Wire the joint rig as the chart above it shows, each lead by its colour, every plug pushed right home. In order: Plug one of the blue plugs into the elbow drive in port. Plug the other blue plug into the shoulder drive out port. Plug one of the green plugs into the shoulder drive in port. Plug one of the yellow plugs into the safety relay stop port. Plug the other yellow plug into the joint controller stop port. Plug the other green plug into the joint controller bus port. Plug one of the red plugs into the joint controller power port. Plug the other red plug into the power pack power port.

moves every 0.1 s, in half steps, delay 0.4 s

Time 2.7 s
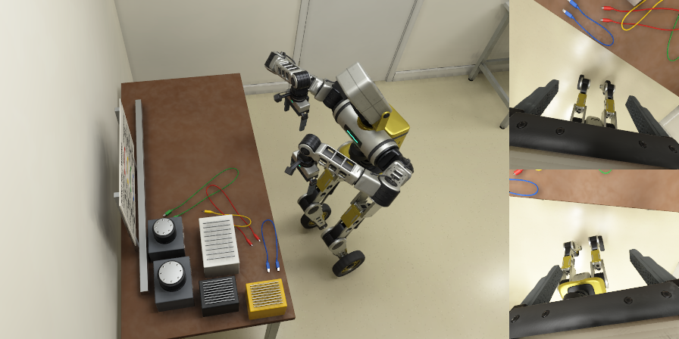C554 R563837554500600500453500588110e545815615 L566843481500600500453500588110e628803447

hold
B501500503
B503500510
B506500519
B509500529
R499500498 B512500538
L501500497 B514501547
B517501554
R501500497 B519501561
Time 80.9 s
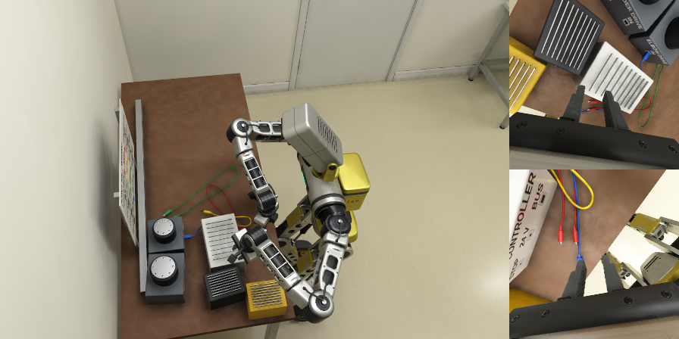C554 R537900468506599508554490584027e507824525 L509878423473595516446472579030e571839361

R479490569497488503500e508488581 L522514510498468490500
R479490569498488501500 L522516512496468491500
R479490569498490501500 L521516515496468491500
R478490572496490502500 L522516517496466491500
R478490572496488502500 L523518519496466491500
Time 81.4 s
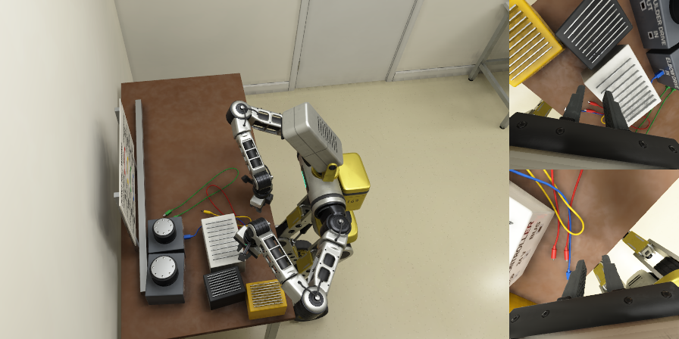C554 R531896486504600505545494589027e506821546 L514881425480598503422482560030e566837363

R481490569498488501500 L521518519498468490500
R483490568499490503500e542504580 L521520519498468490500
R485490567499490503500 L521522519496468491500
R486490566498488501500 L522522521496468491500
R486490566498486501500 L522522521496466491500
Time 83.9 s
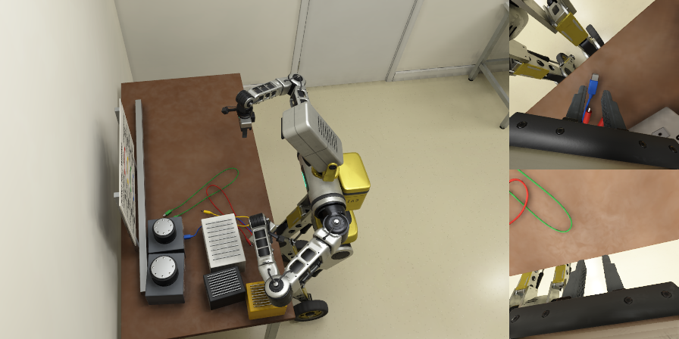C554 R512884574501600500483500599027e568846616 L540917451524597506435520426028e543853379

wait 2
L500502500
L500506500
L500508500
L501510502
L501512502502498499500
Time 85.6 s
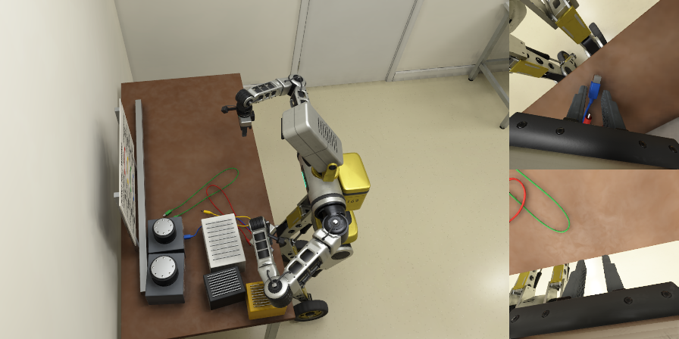C554 R512884575501600500483500598027e568847616 L540923453524597508437522425024e543857379

L502508499
L502504499
L500500500
hold
hold
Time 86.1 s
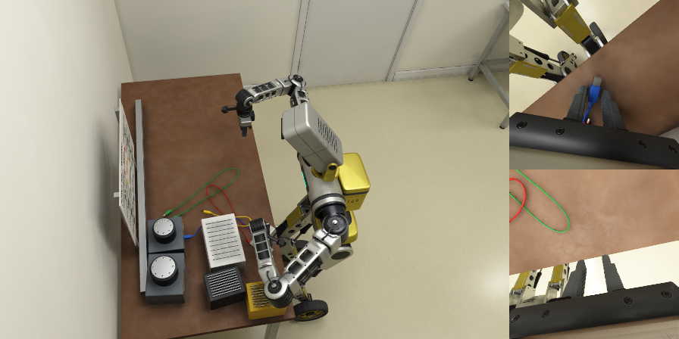C554 R512884575501600500483500598027e568847616 L541926453525597508437522425024e543859380

hold
hold
hold
L500500500500500500494
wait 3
L500500500500500500482
hold
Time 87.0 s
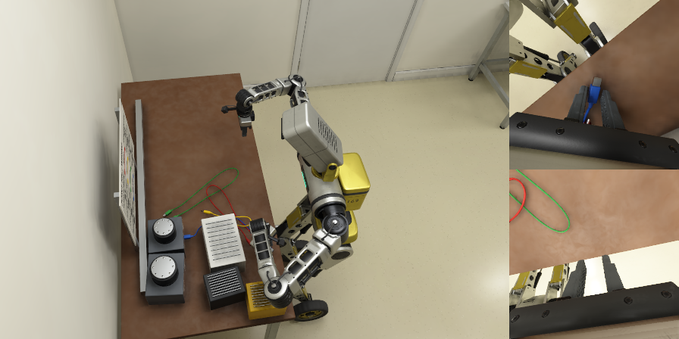C554 R512884575501600500483500598027e568847616 L541927453525597508437522425018e543859380

L500502500
hold
hold
hold
L504498505496496502500
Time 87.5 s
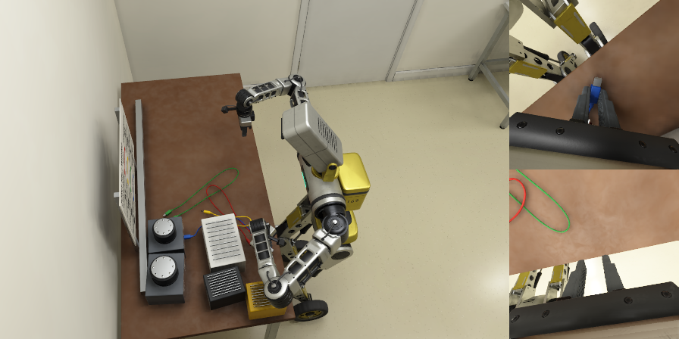C554 R512884575501600500483500598027e568847616 L541927453525597508437522425014e543859380

L507494512493492505500
L510490524492488506500
L510490530490484506500
L509492537492482506500
L507494543494480502500
L502498547494478502500
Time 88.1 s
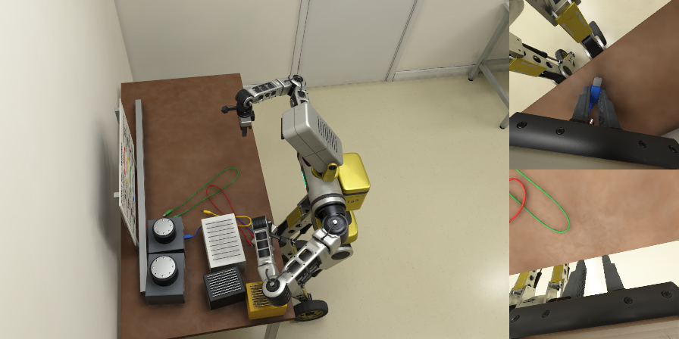C554 R512884575501600500483500598027e568847616 L542926455522597506440518422014e542859381

L501500549494478502500
L501500554496480502500
L497500555496480502500
L494500554497480503500
L494500552497480503500
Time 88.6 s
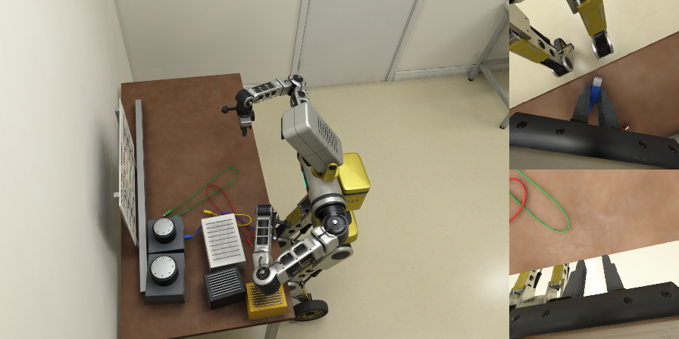C554 R512884575501600500483500598027e568847616 L544924466518598502455510411014e534861392

L493498551496482502500
L490498550496484502500
L490498550496486502500
L491498547498486501500
L491498547498486501500
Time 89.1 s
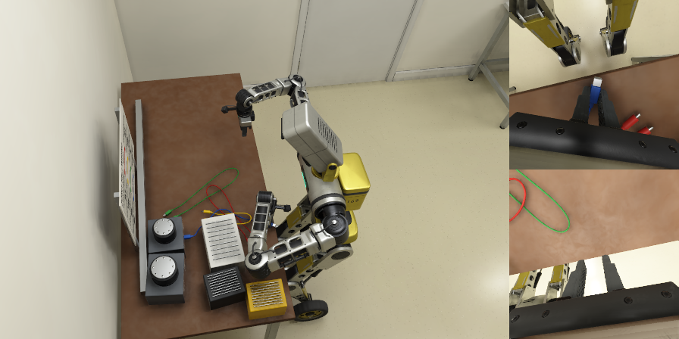C554 R512884575501600500483500598027e568847616 L542924482515599502474506404014e526865410

L490498548498486501500
L488500550498486501500
L488500548498486501500
L488500544498488501500
L490500539498490501500
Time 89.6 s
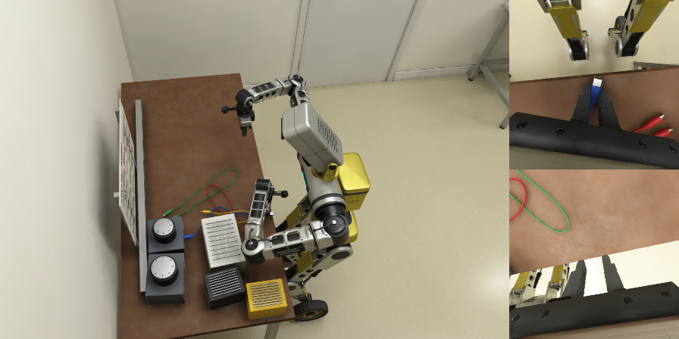C554 R512884575501600500483500598027e568847616 L540924494515599501486503401014e524866421

L491500530498492501500
L493500520500494500500
L498500510
L499500503
hold
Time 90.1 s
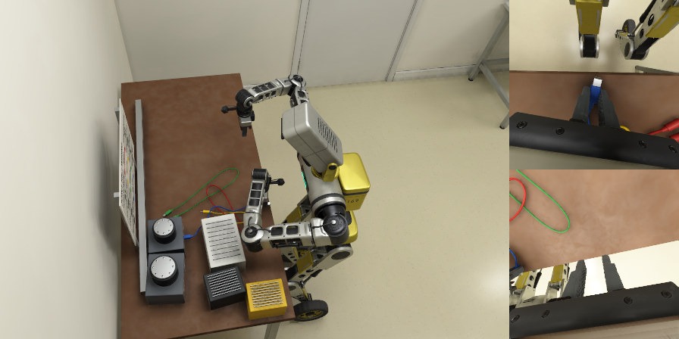C554 R512884575501600500483500598027e568847616 L537924506514599500498500400014e523867434

hold
L493486499498504501500
L487470499498508501500
L478454498500512500500
L470446495500516500500
L466444492500518500500
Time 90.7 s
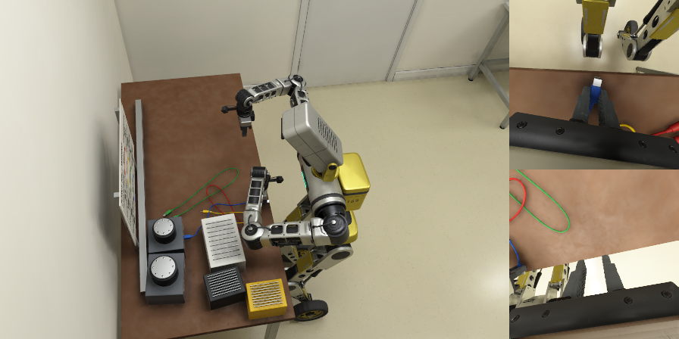C554 R512884575501600500483500598027e568847616 L536924508514599500499500400014e523867436

L467444494500518500500
L465450493500518500500
L460456493500520500500
L458462492500524500500
L455464491500526500500
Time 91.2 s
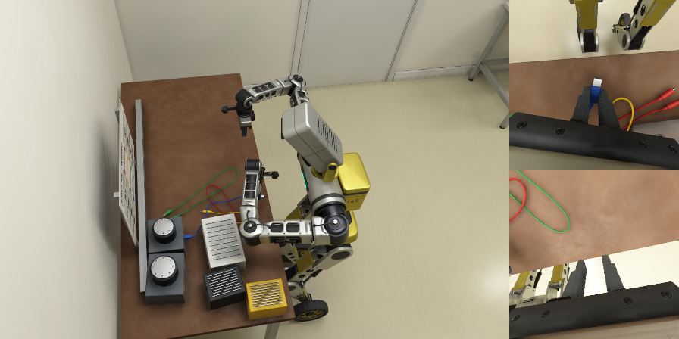C554 R512884575501600500483500598027e568847616 L529910507514599498486500401014e521859436

L452468488498530501500
L448470485498532501500
L446472479500532500500e498458494
L442472476500532500500
L441472473501532502500
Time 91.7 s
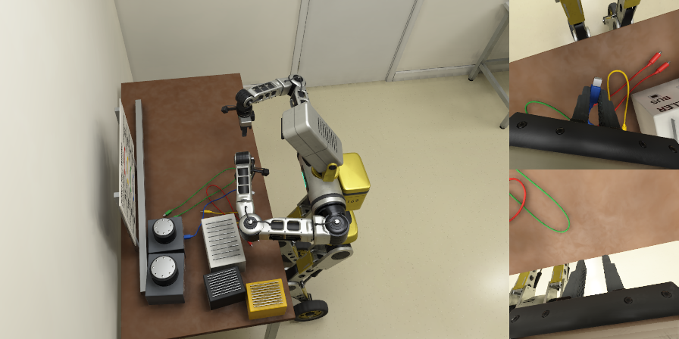C554 R512884575501600500483500598027e568847616 L517899505514599495464500407014e520851436

L442476470501532502500
L444480469500532500500
L448484470500534500500
L451486471500534500500
L452490468500532500500
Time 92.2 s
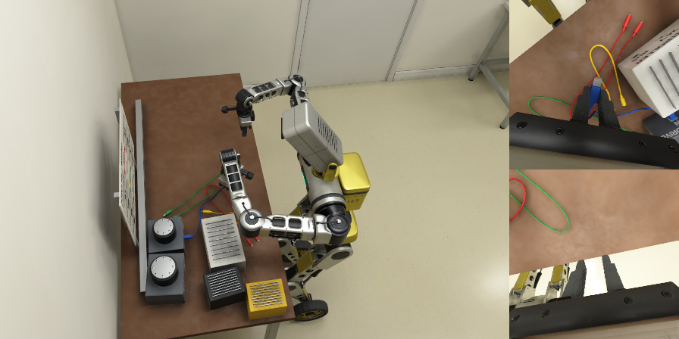C554 R512884575501600500483500598027e568847616 L502891498511599491437500422014e520843435

L451494466500530500500
L452496464501528502500
L455498460501524502500
L457500455500520500500
L460504450498520501500
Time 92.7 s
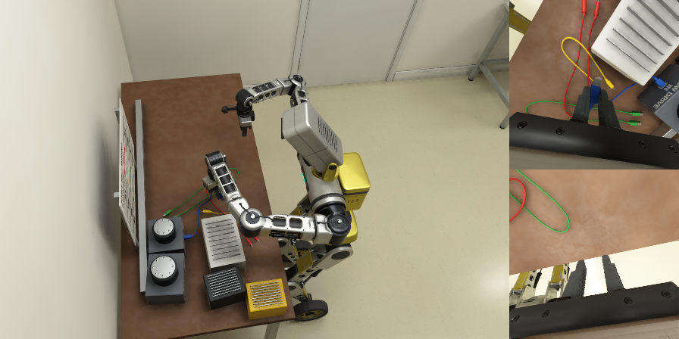C554 R512884575501600500483500598027e568847616 L488887490509599488417501445014e520839434

L460506445498520501500
L462506440500520500500
L464506435500520500500
L470508434500520500500
L476508436500518500500
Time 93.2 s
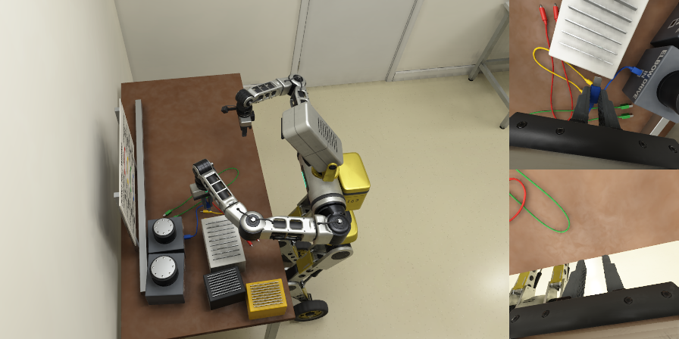C554 R512884575501600500483500598027e568847616 L476887477505599486407500464014e520838430

L483508438500518500500
L488508440500520500500
L494508444500524500500
L501510445500528500500
L506514446500530500500
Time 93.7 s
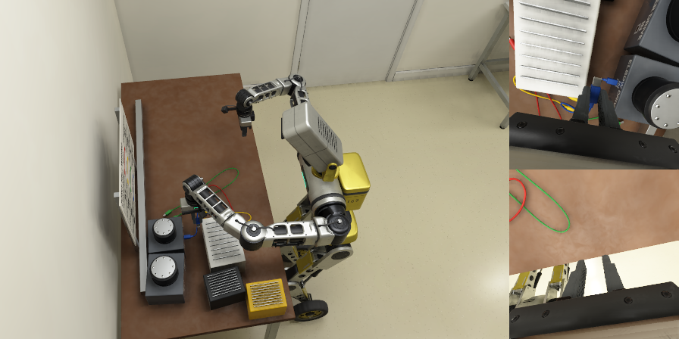C554 R512884575501600500483500598027e568847616 L468889460503599486402500482014e520839421

L505518444500532500500
L505520444500532500500
L507520445500532500500
L507520445499532498500
L506522446500532500500
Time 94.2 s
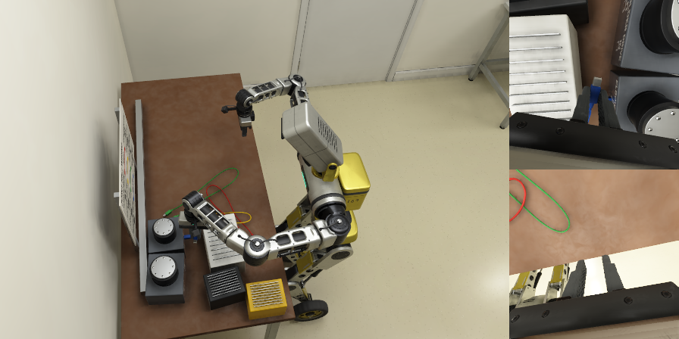C554 R512884575501600500483500598027e568847616 L467892444499599486400500507014e523840408

L505522450500532500500
L505520455500532500500
L505516459500532500500
L502514462500532500500
L501514465500532500500
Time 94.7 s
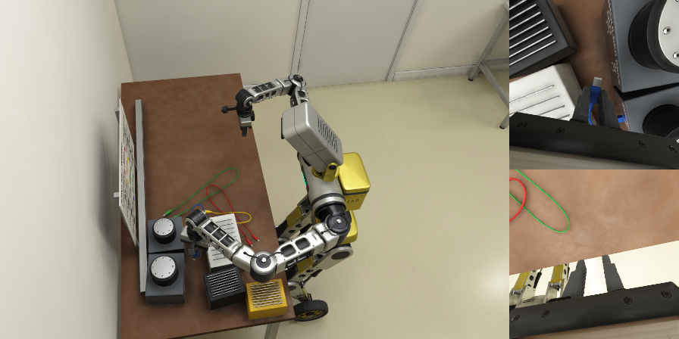C554 R512884575501600500483500598027e568847616 L469898429495599487407500538014e529842395

L500514470499532498500
L499512472500532500500
L499510472500532500500
L499510472500532500500
L497510473500532500500
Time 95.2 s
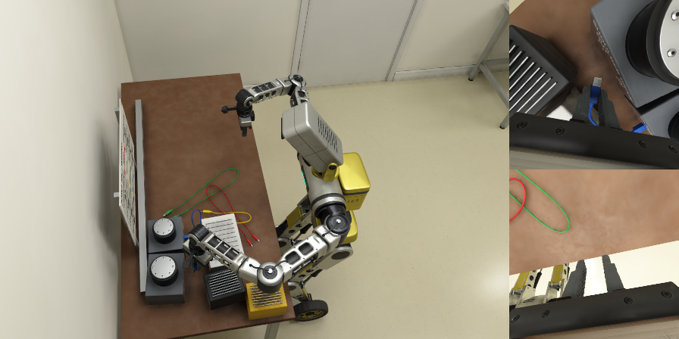C554 R512884575501600500483500598027e568847616 L470903419491599489423500564014e535845387

L496510476500532500500
L496508476500532500500
L495508478500532500500
L495508483500532500500
L494508481498532501500
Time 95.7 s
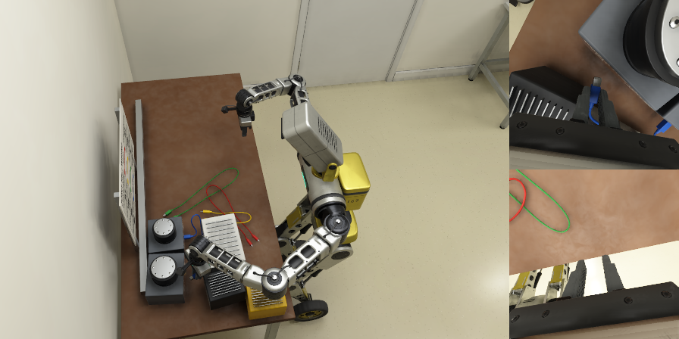C554 R512884575501600500483500598027e568847616 L469906411488599492446500584014e539846382

L494510476498532501500
L492510475498528501500
L493510473496524500500
L496508484496520500500
L496508486496514502500
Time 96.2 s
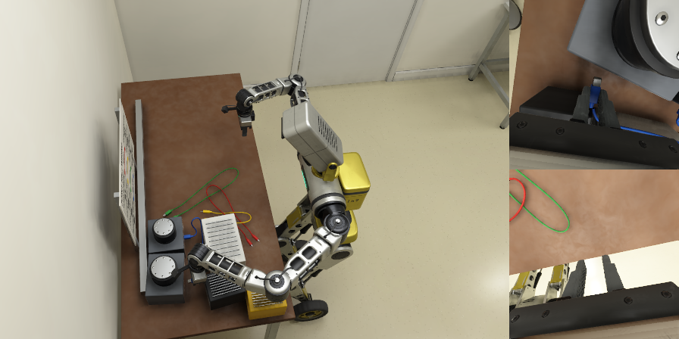C554 R512884575501600500483500598027e568847616 L468907408487599498475499597014e541847380

hold
hold
hold
hold
hold
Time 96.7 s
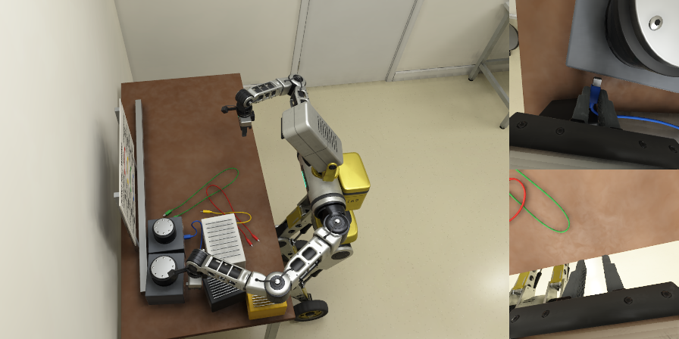C554 R512884575501600500483500598027e568847616 L466909404486599499493500600014e541848379

hold
hold
L500502500
L498506501
L496510502
L496512500
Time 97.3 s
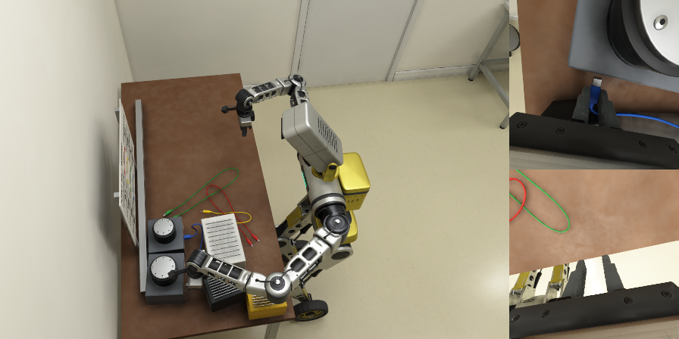C554 R512884575501600500483500598027e568847616 L467909404486599499493500600014e542848379

L497512499
L498512501
L498512501
L500512500
L500512500500502500500
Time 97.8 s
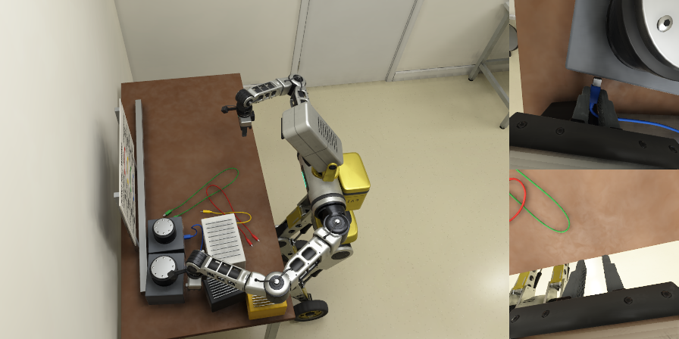C554 R512884575501600500483500598027e568847616 L466910404486599499493500600014e541849380

L500512500
L500512500
L500512500
L500510500
L500510500
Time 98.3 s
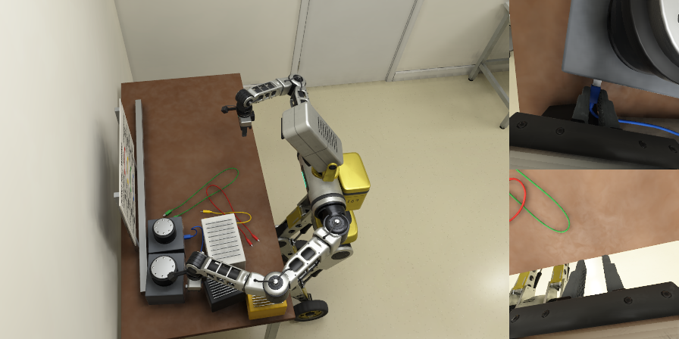C554 R512884575501600500483500598027e568847616 L466914404486599499493500600014e540850381

L500510500
hold
L500502500
hold
hold
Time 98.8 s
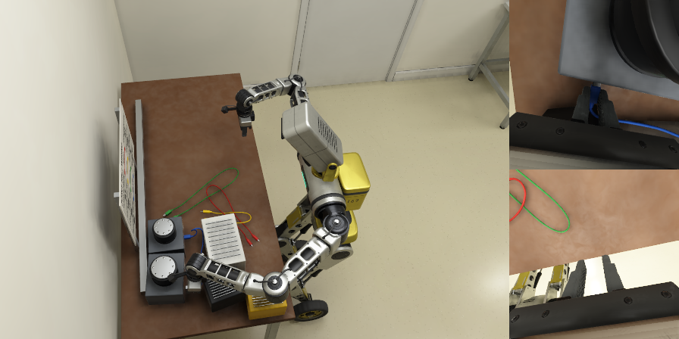C554 R512884575501600500483500598027e568847616 L465917404486599499494500600014e540851381

L497498499
L495498498
L496498500
hold
hold
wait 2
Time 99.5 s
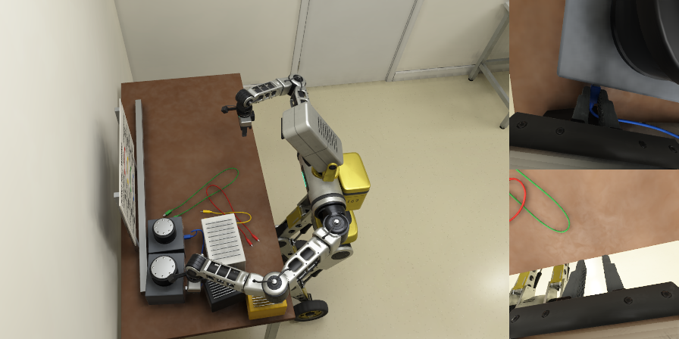C554 R512884575501600500483500598027e568847616 L465917404486599499494500600014e540852381

hold
L498500501
L496500500
L496500500
L494500500
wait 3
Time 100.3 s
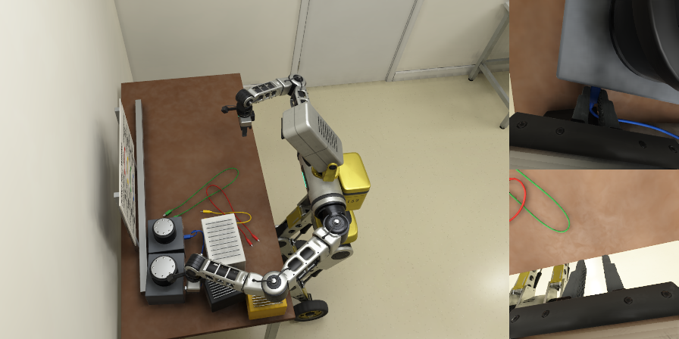C554 R512884575501600500483500598027e568847616 L465917404487599499494500600014e540852382

L493500499
L493502499
L493500499
L493498499
hold
L494498500
L493498503
hold
L494500500501500502500
L492500501
L493502503
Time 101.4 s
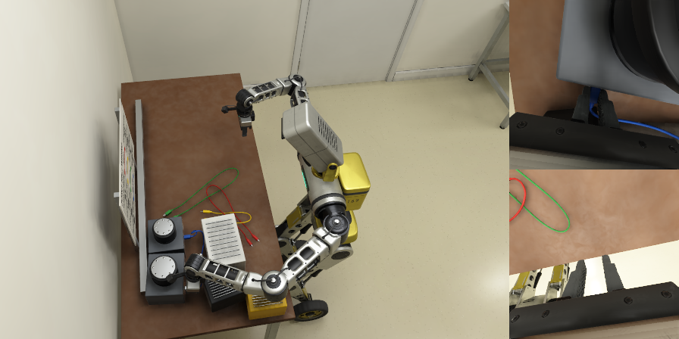C554 R512884575501600500483500598027e568847616 L465917404487599499494501600014e539852382

L494502500
L493502499
L494502496
hold
L493500494
L494498492
